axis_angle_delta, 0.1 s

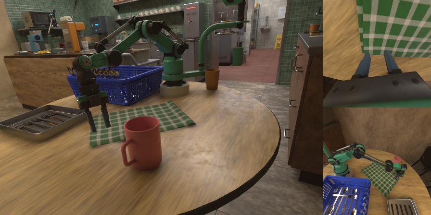R 350 -325 46, 24 10 -97, -36 93 1, 30. Camera 868 -243 278, -91 18 -36, 22 97 -8

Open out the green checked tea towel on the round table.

position: 1.0 -1.4 0.0; rotation: 0.17 -0.17 -0.97 9.3
